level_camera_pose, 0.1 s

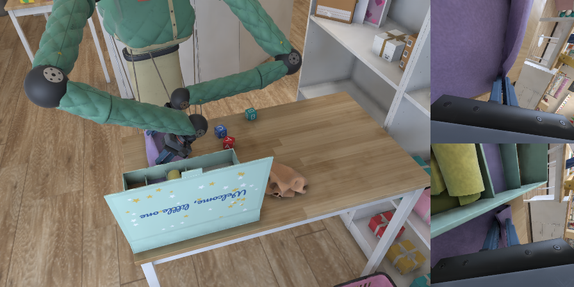R -251 934 901, -70 68 -19, -66 -73 -19, 15. L -317 938 1077, -70 68 -20, -66 -73 -18, 5. Base. Camera 962, -3 68 73, 100 4 0
R437734475430568481434427481015 L421735519430568480434427482005 B500500500

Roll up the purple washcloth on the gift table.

R437733475429568480435427482018
